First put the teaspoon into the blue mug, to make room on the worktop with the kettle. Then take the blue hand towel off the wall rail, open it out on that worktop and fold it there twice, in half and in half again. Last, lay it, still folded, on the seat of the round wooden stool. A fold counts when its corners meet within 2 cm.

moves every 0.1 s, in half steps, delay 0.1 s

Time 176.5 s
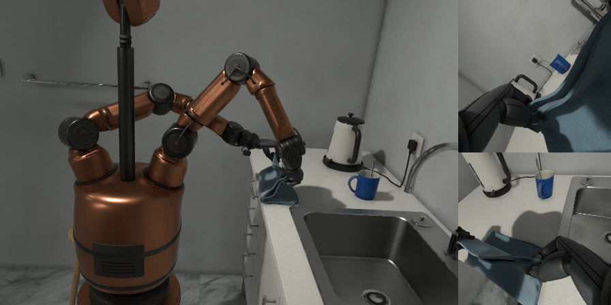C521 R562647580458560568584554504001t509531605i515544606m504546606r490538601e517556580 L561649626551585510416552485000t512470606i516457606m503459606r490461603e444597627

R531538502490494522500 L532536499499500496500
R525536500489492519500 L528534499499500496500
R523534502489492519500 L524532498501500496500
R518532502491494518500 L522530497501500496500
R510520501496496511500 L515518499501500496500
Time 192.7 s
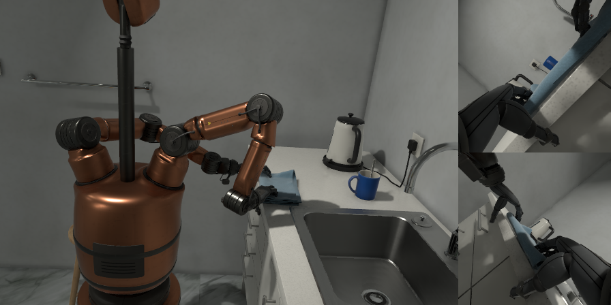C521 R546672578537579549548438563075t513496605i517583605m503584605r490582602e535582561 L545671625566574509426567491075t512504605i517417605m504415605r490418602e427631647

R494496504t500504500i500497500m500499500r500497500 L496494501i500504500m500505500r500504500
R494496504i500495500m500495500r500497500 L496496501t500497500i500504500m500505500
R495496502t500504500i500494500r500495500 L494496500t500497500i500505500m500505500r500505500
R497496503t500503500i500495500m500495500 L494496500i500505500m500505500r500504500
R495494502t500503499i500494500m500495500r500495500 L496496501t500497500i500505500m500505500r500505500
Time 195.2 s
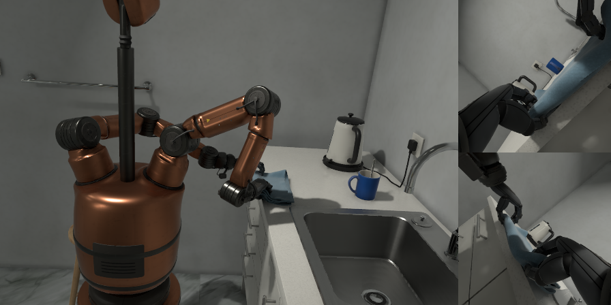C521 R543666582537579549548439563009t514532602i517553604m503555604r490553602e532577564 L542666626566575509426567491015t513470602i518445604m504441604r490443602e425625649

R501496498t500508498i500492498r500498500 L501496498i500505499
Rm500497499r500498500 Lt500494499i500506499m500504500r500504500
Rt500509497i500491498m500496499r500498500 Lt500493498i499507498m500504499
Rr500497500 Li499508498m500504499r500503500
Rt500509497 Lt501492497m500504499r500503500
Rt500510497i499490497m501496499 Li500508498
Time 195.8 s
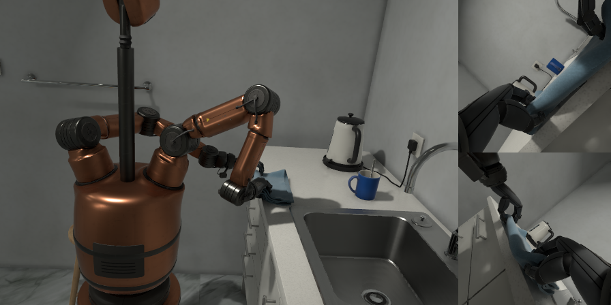C521 R543666582537579549548439563007t514533602i518552605m503553605r489550603e532576564 L542665626566574509426567491008t513467602i517447604m504446604r490448603e425625649

Rr500498499 Li500508498r500503500
Rt500511496m500496499 Lm500503499
R502488501r500498499 L500488500i500509498
R506466500497500501500i500489497m500495499r500498500 L504468501t501491497m500503499
R513450500497500503500m500495498 L508454501500502500500m500504499
R516446503497500503500t500512496 L512448502t500490497i499509497r500502499
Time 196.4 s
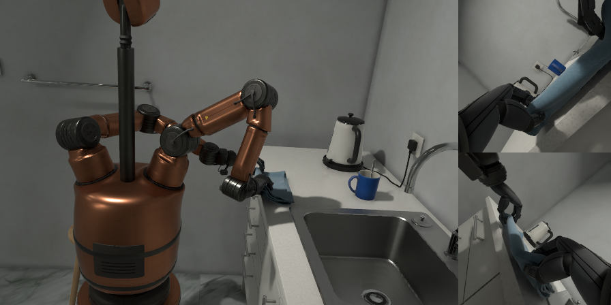C521 R544661582537580548548440563006t514533603i518552606m503552605r489548602e530572566 L543661626566575509426567491007t514467602i518448605m504447604r490450603e425622649

R521444505495498502500i499489496r500498500 L517444506499500502500m500504499e506458494
R525440507494496504500m501495498 L519440507499498504500i499510497e510450489
R529436508494494504500t500513495 L520438509499496504500t501489496m500504499r500502500e515438482
R531434509492494504500 L524436510501496504500
R535432510492492504500 L528434512500496506500
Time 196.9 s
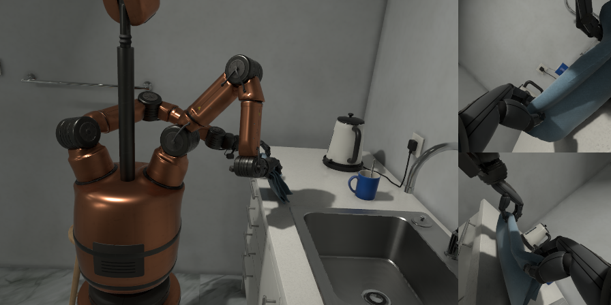C521 R551643584531584544548446569006t514532603i518551606m504551605r489546603e513553577 L549643628564577509424564490007t513467603i517448605m504448605r490452602e429605644

R536432513492492506500 L528432512500496506500
R528446510494494504500 L522446510501496504500m500504499
R511474504 L509472503t501488496
R503494499
L500500500i500511496m500505498r500502500
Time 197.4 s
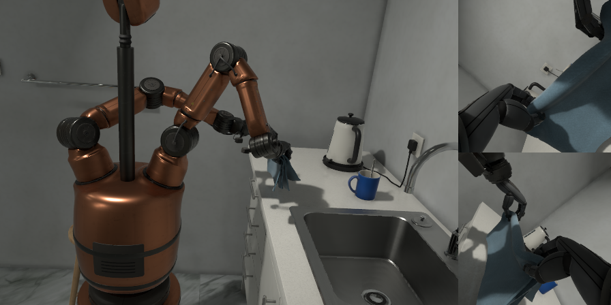C521 R557633586527586542547450573006t514532603i518551606m504551605r489546603e504547581 L553633629561579510422562488006t513467603i517448605m503449605r490453603e432593638

hold
R498500499
Lt501487495
hold
hold
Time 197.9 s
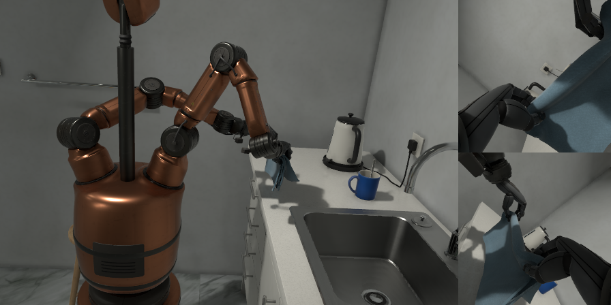C521 R557633586527586542546450573006t514532603i518551606m504551605r489546603e504547580 L553633629561579510422562488006t514467603i518448605m503449605r490454603e432593638

hold
hold
hold
hold
hold
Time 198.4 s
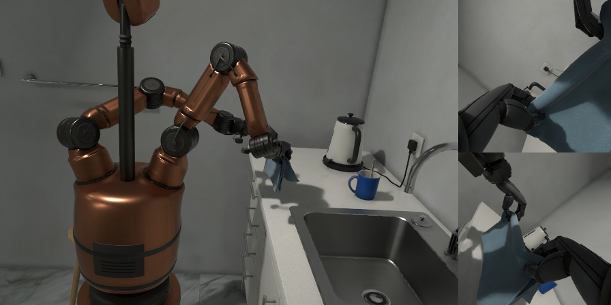C521 R557633586527586542546450573006t515532603i518551606m504551605r489546603e504547580 L553633629561579510422562488006t514467603i518448605m503449605r490454603e432593638

hold
hold
hold
hold
hold
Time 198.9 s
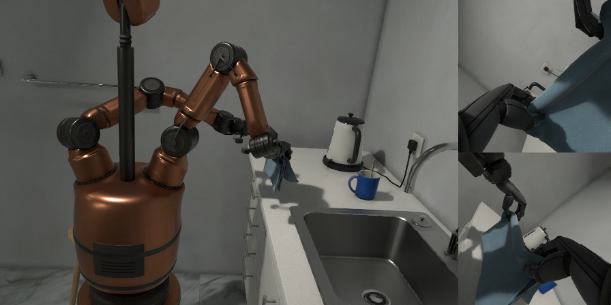C521 R557633586527586542546450573006t515532603i518551606m504551605r489546603e504547580 L553633629561579510422562488006t514467603i518448605m503449605r490454603e432593638

hold
hold
hold
hold
hold
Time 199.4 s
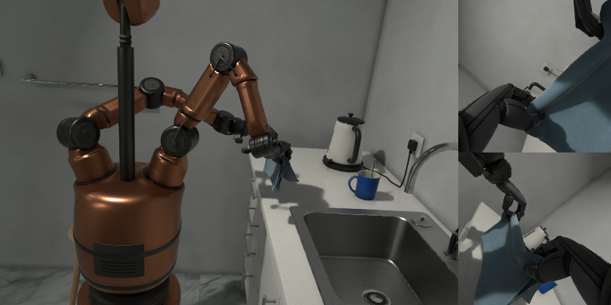C521 R557633586527586542546450573006t515532603i518551606m504551605r489546603e504547580 L553633629561579510422562488006t514467603i518448605m503449605r490454603e432593638

hold
hold
hold
hold
hold
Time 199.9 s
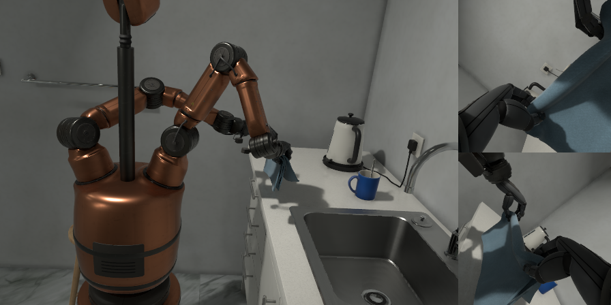C521 R557633586527586542546450573006t515532603i518551606m504551605r489546603e504547580 L553633629561579510422562488006t514467603i518448605m503449605r490454603e432593638

hold
hold
hold
hold
R510496544500492500500 L497496539500492500500
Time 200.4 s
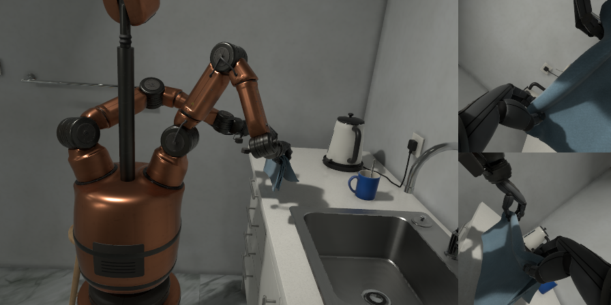C521 R557633586527586542546450573006t515532603i518551606m504551605r489546603e504547580 L553633629561579510422562488006t514467603i518448605m503449605r490454603e432593638

R521494586500482500500 L493492580500482500500e490502511
R523492603500478500500 L493492599498478499500
R521492603500480500500 L492494597500480500500
R516494601500480500500 L485494592500480500500
R505496601501480498500 L475496591500478500500
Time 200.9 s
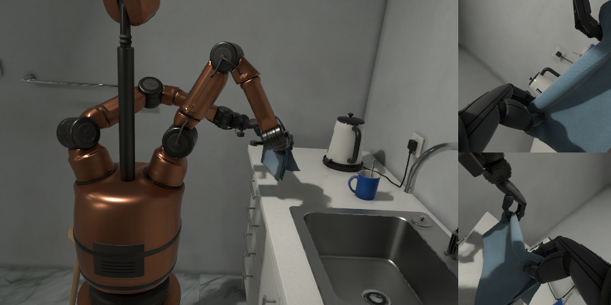C521 R562632613518587547533450580006t515532603i517551606m504550605r489546603e503546584 L550631654558579521426561474006t513467603i518448605m503449605r490454603e430593640

R491500603501480498500 L461500592501478498500e472504524
R480502605500478500500 L450502595501478498500e463506532
R467504605500478500500 L439506591500478500500e457502532
R457508604501478498500i500489496 L428508589500478500500e450500533
R452510602500480500500 L424510590500478500500e446502532
